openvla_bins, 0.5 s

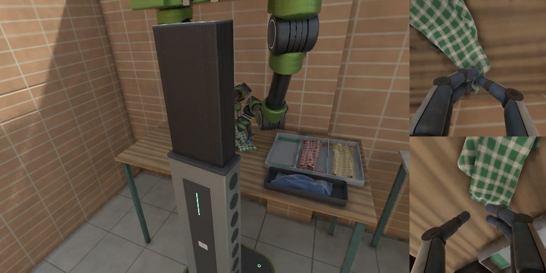R 238 33 1391, 9 87 48, 86 -31 41, 27, tips 0 -22 145, 12 22 146, -12 22 146. L 211 -110 1595, 10 86 50, -79 -23 57, 0, tips 0 4 141, 12 -7 145, -12 -6 145. Base. Camera 771, -8 -88 -47

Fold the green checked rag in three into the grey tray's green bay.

128 146 150 126 120 122 44 128 126 129 128 129 129 128 129 129 128 128 128 128 128 128 0 128 128 128 128 128 128 128 128 128 128 128 128
